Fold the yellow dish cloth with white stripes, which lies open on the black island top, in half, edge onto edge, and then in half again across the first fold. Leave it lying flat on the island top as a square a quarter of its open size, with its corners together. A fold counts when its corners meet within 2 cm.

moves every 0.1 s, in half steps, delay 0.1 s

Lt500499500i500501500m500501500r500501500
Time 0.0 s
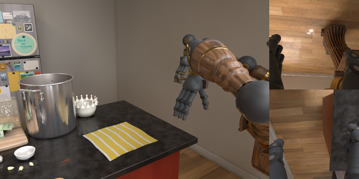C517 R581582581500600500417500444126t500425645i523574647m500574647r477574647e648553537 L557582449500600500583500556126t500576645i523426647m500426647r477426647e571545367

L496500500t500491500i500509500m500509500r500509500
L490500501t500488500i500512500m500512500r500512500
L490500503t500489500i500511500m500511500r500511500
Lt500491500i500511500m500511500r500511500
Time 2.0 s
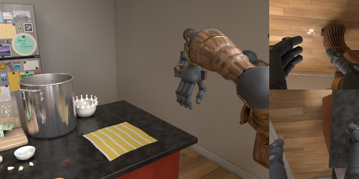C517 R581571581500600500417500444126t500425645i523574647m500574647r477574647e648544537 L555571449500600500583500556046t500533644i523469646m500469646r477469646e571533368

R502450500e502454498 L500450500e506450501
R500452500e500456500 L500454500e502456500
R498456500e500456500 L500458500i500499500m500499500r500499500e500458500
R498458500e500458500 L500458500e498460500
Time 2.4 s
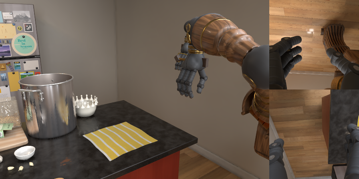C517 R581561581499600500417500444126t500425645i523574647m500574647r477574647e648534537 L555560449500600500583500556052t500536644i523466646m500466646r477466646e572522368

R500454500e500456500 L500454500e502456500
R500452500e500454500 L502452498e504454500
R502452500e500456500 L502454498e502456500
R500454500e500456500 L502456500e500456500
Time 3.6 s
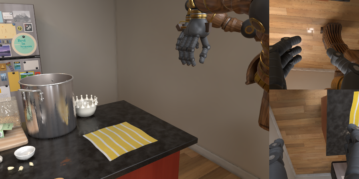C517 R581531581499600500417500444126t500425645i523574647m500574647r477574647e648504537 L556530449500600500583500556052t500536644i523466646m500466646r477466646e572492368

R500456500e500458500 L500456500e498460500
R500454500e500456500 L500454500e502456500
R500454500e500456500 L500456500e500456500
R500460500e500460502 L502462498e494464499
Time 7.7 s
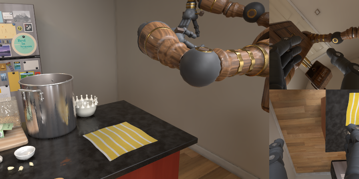C517 R581516581500600500417500444126t500425645i523574647m500574647r477574647e648487537 L562519486591510541477430567052t500536644i523466646m500466646r477466646e540531384

L463506526493488439500
L455512525491488437500
L447520522492488435500
L442528517492490433500
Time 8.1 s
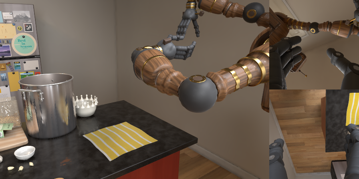C517 R581516581500600500417500444126t500425645i523574647m500574647r477574647e648488537 L552521492581469550442454567052t500536644i523466646m500466646r477466646e542550387

L436538515490492430500
L432548512490492428500
L429560508490494428500
L425574501493494427500
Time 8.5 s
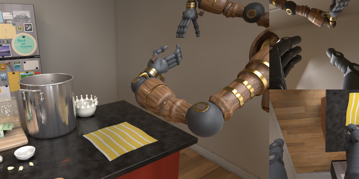C517 R581516581500600500417500444126t500425645i523574647m500574647r477574647e648488537 L536531495552436557425497566052t500536644i523466646m500466646r477466646e550569388

L426588495493494425500
L428602492493496425500
L431616488495496423500
L433632484495496419500
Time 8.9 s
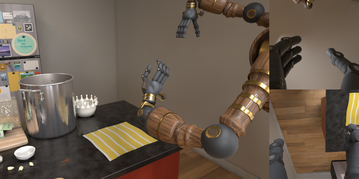C517 R581516581500600500417500444126t500425645i523574647m500574647r477574647e648488537 L519554494507422562435543563052t500536644i523466646m500466646r477466646e564586388

L431652486492496412500
L428670494489498406500
L429666508486500410500
L433638522485502420500
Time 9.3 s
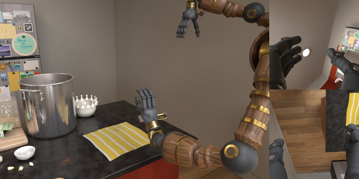C517 R581516581500600500417500444126t500425645i523574647m500574647r477574647e648488537 L502590493457439567478579557052t500536644i523466646m500466646r477466646e578598391

L438608531484504432500
L441588535485506442500
L441572535484506448500
L444562532484504450500
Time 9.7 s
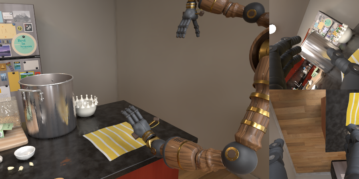C517 R581516581500600500417500444126t500425645i523574647m500574647r477574647e648488537 L488612500439472574520585548052t500536644i523466646m500466646r477466646e578600397

L447556526486500452500
L449552520485498454500
L452546516485496454500
L454546511487494454500
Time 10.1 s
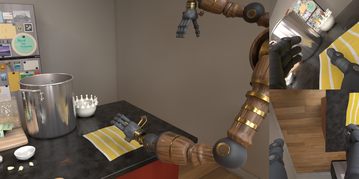C517 R581516581500600500417500444126t500425645i523574647m500574647r477574647e648488537 L476624505434503575549578540052t500536644i523466646m500466646r477466646e573599402

L459544507489492454500
L462542502489490456500
L466540496489488456500
L471538491489486456500
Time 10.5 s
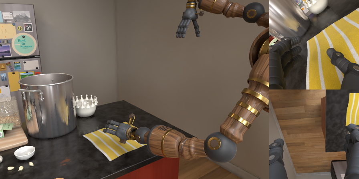C517 R581516581500600500417500444126t500425645i523574647m500574647r477574647e648488537 L468635506435531569570560539052t500536644i523466646m500466646r477466646e568598408

L475532487489484458500
L480528484489482460500
L484524482491480461500
L488522479491480461500
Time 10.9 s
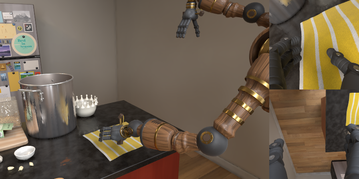C517 R581516581500600500417500444126t500425645i523574647m500574647r477574647e648488537 L464642502440556557580539545052t500536644i523466646m500466646r477466646e563595413

L491518477490480463500
L493514475492478465500
L497508473492476467500
L499506472492474467500
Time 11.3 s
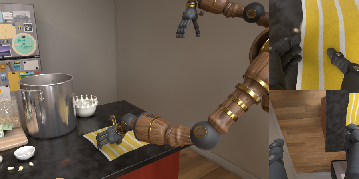C517 R581516581500600500417500444126t500425645i523574647m500574647r477574647e648488537 L462646497449574544580520557052t500536644i523466646m500466646r477466646e558592417

L501506472492474467500
L504506470492474469500
L504508468492474469500
L504506466491472471500
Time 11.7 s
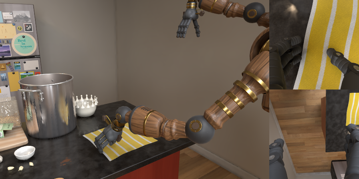C517 R581516581500600500417500444126t500425645i523574647m500574647r477574647e648487537 L463645490461587530570507571052t500536644i523466646m500466646r477466646e554588422

R496500498 L508504467493472473500r500499501
L510500469495472473500
L509496471495474475500
L509492475493474477500r500498501
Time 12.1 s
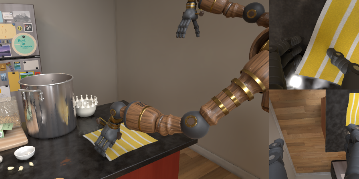C517 R580516581500600500417500444126t500425645i523574647m500574647r477574647e648488537 L465645483474595519554498584052t500536644i523466646m500466646r477466646e551585424

L509486477492476479500
L511486479494476481500
L511486479494478483500
L509486479494480485500
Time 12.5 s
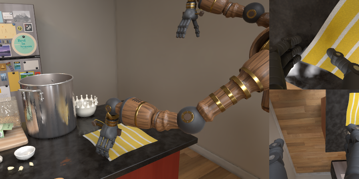C517 R581516581500600500417500444126t500425645i523574647m500574647r477574647e648488537 L467643478486598510537496593052t500536644i523466646m500466646r477465647e548582427

L508484483493482487500
L508486485493482487500
L508488485495484489500
L508488487495486491500
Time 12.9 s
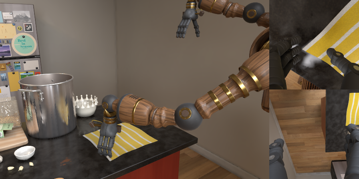C517 R581516581500600500417500444126t500425645i523574647m500574647r477574647e648488537 L469640474494600504524497597052t500536644i523466646m500466646r477465647e547580428

L507488489495488491500
L507490493497490494500
L505492495496494496500
L503496494498496496500
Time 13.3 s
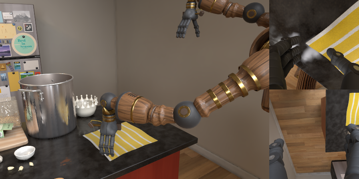C517 R581516581500600500417500444126t500425645i523574647m500574647r477574647e648488537 L470638472499600501516499599052t500536644i523466646m500466646r477465647e546578429

L502496496498496496500
hold
hold
hold
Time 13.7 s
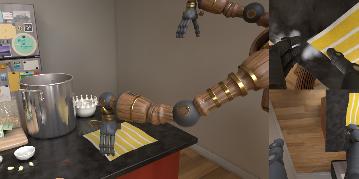C517 R581516581500600500417500444126t500425645i523574647m500574647r477574647e648488537 L471638472501600500514500599052t500536644i523466646m500466646r477465647e545578430

L504518500
L506538501500500502500
L506546499
L506542499
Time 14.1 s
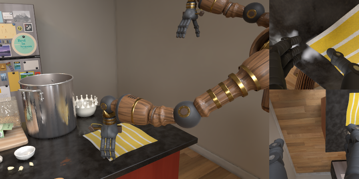C517 R581516581500600500417500444126t500425645i523574647m500574647r477574647e648488537 L471644472500600500515500599052t500536644i523466646m500466646r477465647e547580431

L504530500
L502518500
L500518500r500501500
L500524500502500500500
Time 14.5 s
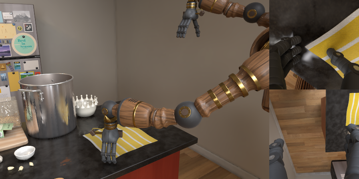C517 R581515581500600500417500444126t500425645i523574647m500574647r477574647e648488537 L472648472499600500515500599052t500536644i523466646m500466646r477465646e547580432

hold
L500524500t500501501
hold
Li500499501m500499501
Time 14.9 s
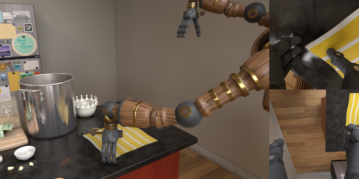C517 R582515581500600500417500444126t500425645i523574647m500574647r477574647e648488537 L472648472499600500515500599053t500536645i523466646m500465646r477464646e547580432

L500522500r500502501
L500514500
L500506500t500499501i500502501m500502501r500504501
L500506502t500496500i500502500m500502500r500502500
L502506504t500491498i500505499m500505499r500505499
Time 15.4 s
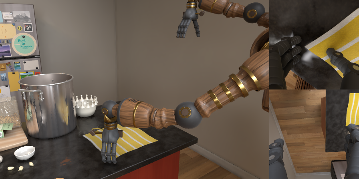C517 R581516581500600500417500444126t500425645i523574647m500574647r477574647e648488537 L472648472499600500515500599051t500535645i523466647m500466647r477465647e547580431

L501506506t500484496i500509498m500509498r500508498
L501506506t500483496i500510499m500510499r500509499
L501504506t500483496i500511499m500510499r500510499
L501504506t500486497i500511499m500510499r500510499
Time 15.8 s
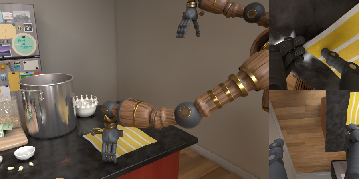C517 R581516581500600500417500444126t500425645i523574647m500574647r477574647e648488537 L472648473499600500515500599025t500518641i523475645m500475645r477473645e547580432

L501504506i500509499m500508499r500509499
L501502506t500510505i500500502m500499502r500500502
L503502506t500508505i500497502m500497502r500497502
L503502508t500503503i500499501m500499501r500499501
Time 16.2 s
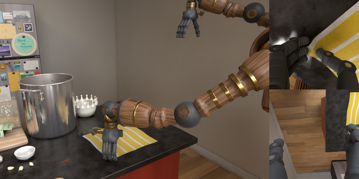C517 R581516581500600500417500444126t500425645i523574647m500574647r477574647e648488537 L472648474499600501515500599020t500518643i523480646m500479646r477478646e547580433

L501504506t500495499i500502500m500502500r500502500
L501506506t500493498i500504499m500504499r500504499
L501504508t500489496i500507498m500507498r500507498
L503504508t500487495i500509498m500509498r500508498
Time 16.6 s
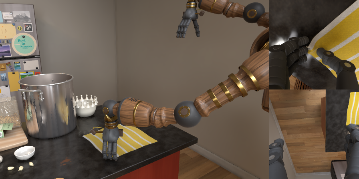C517 R581516581500600500417500444126t500425645i523574647m500574647r477574647e648488537 L472648476499600501515500599012t500511642i523482645m500482645r477481645e547580434

L501504508t500487494i500509498m500509498r500508498
L501502506t500490495i500507498m500508498r500507498
L501500506t500492497i500506499m500507499r500506499
L502500504
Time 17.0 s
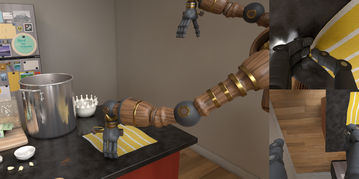C517 R581516581500600500417500444126t500425645i523574647m500574647r477574647e648488537 L472648477499600501515499599000t500503639i523491643m500486645r477489643e548580435

L502502504t500493497i500503499m500509498r500503500
L501502506t500492497i500503499m500510497r500503500
L501504508m500511497r500503500
L501504506i500502500
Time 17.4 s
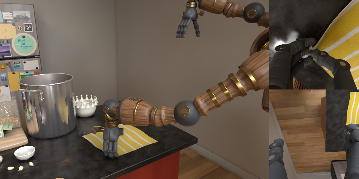C517 R581516581500600500417500444126t500425645i523574647m500574647r477574647e648488537 L473648478499600501514500599000t500501639i523495643m500485646r477493643e547580436

Lt500492496i500502500m500512497r500502500
L502504504t500491496i500502500
L502504504502500498500i500502500m500513497r500502500
Li500502500m500514496
Lt500491495i500502500m500515496r500502500
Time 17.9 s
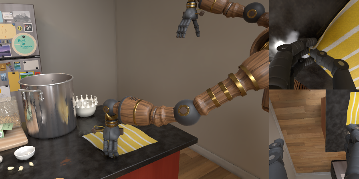C517 R581516581500600500417500444126t500425645i523574647m500574647r477574647e648488537 L473648478500600501514499599000t500500640i523497643m500484647r477495643e547580437

L502502504500502500500
L502484516500510502500i500502500m500516496
L502462530498520502500t500490495m500516495r500502500
L505444541495524505500r500502499
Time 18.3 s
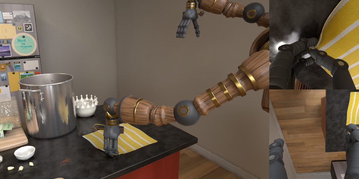C517 R580516581500600500417500444126t500425645i523574647m500574647r477574647e648488537 L473644482499600500522500597000t500500640i523499643m500484648r477497643e548580438

L514438548493524507500i500502499m500517494
L524438553491526509500t500489494
L531442564491526509500r500501500
L536452573491526509500
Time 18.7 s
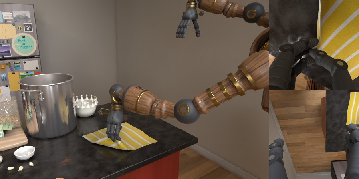C517 R581516581500600500417500444126t500425645i523574647m500574647r477574647e648488537 L477631494491599495540508591000t500499641i523500642m500484648r477498642e550581444

L539464579489528509500
L539480583487530509500i500501500
L538492585487528509500
L540508585487526507500m500518494
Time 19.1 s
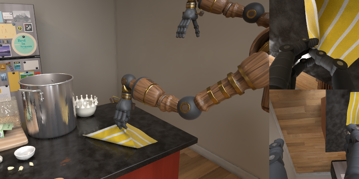C517 R580516581500600500417500444126t500425645i523574647m500574647r477574647e648488537 L486626512483598489558519579000t500499641i523500642m500484648r477499642e557582459

L541520583489526507500
L545522580489524509500t500489494i500501500r500501500
L551520577487524509500
L561506568487526509500m500519493
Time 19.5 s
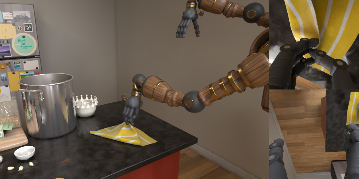C517 R580516581500600500417500444126t500425645i523574647m500574647r477574647e648488537 L495630530475595483571530564000t500498641i523501643m500484648r477499643e566581475

L570494557487528509500i500501500
L576486539489530509500t500489493r500501500
L578484521489532511500
L578486507489534511500i500501499
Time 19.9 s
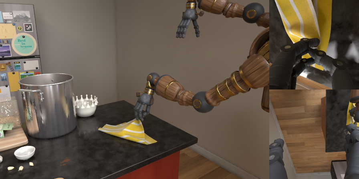C517 R581516581500600500417500444126t500425645i523574647m500574647r477574647e648488537 L511628539464592482581540543000t500498641i523501643m500483649r477500643e581588479

L571488496491530511500m500520493
L543494495493518507500
L514498498
hold
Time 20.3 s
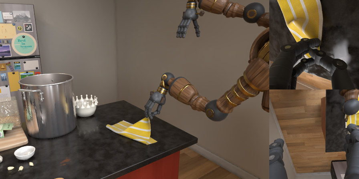C517 R581516581500600500417500444126t500425645i523574647m500574647r477574647e648488537 L521626539456589484584547529000t500498641i523502642m500484649r477500642e592595478

hold
hold
hold
L502498498
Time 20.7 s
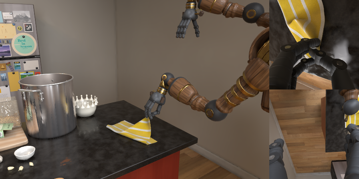C517 R580516581500600500417500444126t500425645i523574647m500574647r477574647e648488537 L521626539457589483584546529000t500498641i523502642m500484649r477500642e591594478

L502498498
hold
hold
L503482478500510500500
L503464458500522498500
